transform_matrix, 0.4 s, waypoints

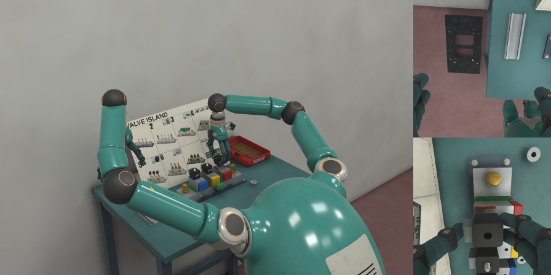R 536 -100 117, 0 0 -100, -100 -2 0, 39, tips 0 -28 145, 12 28 147, -12 28 147. L 470 346 261, 0 0 -100, 0 -100 0, 126, tips 0 75 145, 12 -74 147, -12 -74 147. Base. Camera -750 920 1007, 72 -54 -44, -61 -79 -3
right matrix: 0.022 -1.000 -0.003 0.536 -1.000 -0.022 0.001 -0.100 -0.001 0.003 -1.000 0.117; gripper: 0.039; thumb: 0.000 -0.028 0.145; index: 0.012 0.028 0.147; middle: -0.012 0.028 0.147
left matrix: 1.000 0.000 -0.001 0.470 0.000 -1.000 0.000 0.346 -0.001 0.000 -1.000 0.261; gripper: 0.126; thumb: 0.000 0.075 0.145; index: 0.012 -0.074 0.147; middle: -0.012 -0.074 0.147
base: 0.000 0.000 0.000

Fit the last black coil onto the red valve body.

right matrix: 0.021 -1.000 -0.003 0.536 -1.000 -0.021 0.001 -0.100 -0.001 0.003 -1.000 0.107; gripper: 0.025; thumb: 0.000 -0.013 0.140; index: 0.012 0.016 0.144; middle: -0.012 0.015 0.144
